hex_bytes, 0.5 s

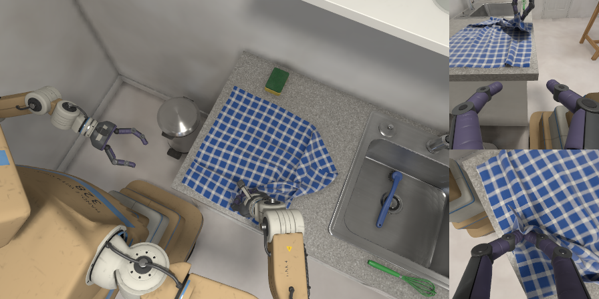R 65 951 134, -25 91 33, 81 1 59, 0, tips 0 -9 145, 0 7 146. L -271 934 273, 81 47 -35, -40 0 -92, 66, tips 0 42 146, 0 -41 147. Camera 1956, 1 96 29, 100 -1 0

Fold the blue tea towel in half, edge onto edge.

A0D6949B88008AF7EAFFF8008008008008008008008008008008008007A5800800800800800800
